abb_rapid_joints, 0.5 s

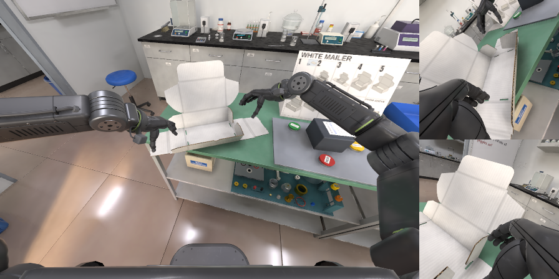R joints 78 48 -72 82 103 -52 5, 615 -159 920, -10 45 -89, 88 46 13, 70, tips 13 -2 105, 17 81 105, 4 81 105, -11 82 102, -23 82 89. L joints 120 61 -120 130 77 -47 39, 452 153 908, 1 0 -100, -81 59 -1, 81, tips 12 10 103, 17 -86 105, 3 -89 105, -11 -90 102, -24 -87 86. Torso joints 602. Base. Head 0 48. Camera 132 0 1271, 67 0 -75, 0 -100 0
T_ROB_R: MoveAbsJ [77.8,48.4,-71.5,82.4,103.5,-51.5,4.9], vmax, fine, tool0;
T_ROB_R: g_MoveTo 70.3;
T_ROB_R: Set_thumb [12.6,-1.6,104.7];
T_ROB_R: Set_index [17.4,81.3,105.4];
T_ROB_R: Set_middle [3.5,81.2,105.3];
T_ROB_R: Set_ring [-10.8,81.5,102.1];
T_ROB_R: Set_little [-23.5,82.0,88.9];
T_ROB_L: MoveAbsJ [120.4,60.8,-119.8,129.5,76.5,-47.2,38.6], vmax, fine, tool0;
T_ROB_L: g_MoveTo 80.6;
T_ROB_L: Set_thumb [12.4,10.1,102.9];
T_ROB_L: Set_index [17.1,-86.0,105.2];
T_ROB_L: Set_middle [3.1,-88.9,105.2];
T_ROB_L: Set_ring [-10.6,-90.0,101.8];
T_ROB_L: Set_little [-23.9,-87.5,86.0];
Set_torso [602.4];
Set_base [0.0,0.0,0.0];
Set_head [-0.1,48.1];

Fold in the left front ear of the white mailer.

T_ROB_R: MoveAbsJ [78.7,40.8,-68.5,75.0,108.8,-62.9,-18.1], vmax, fine, tool0;
T_ROB_R: g_MoveTo 66.4;
T_ROB_R: Set_thumb [12.8,-0.5,104.5];
T_ROB_R: Set_index [17.3,78.4,105.6];
T_ROB_R: Set_middle [3.5,79.0,105.3];
T_ROB_R: Set_ring [-10.8,78.9,102.1];
T_ROB_R: Set_little [-23.4,81.0,90.0];
T_ROB_L: MoveAbsJ [119.8,63.1,-119.1,143.9,63.7,-56.4,61.3], vmax, fine, tool0;
T_ROB_L: Set_thumb [12.2,10.4,102.7];
T_ROB_L: Set_index [17.3,-88.4,104.5];
T_ROB_L: Set_middle [3.2,-88.6,105.1];
T_ROB_L: Set_ring [-10.5,-89.2,101.8];
T_ROB_L: Set_little [-23.9,-87.4,86.2];
Set_head [-0.2,48.1];
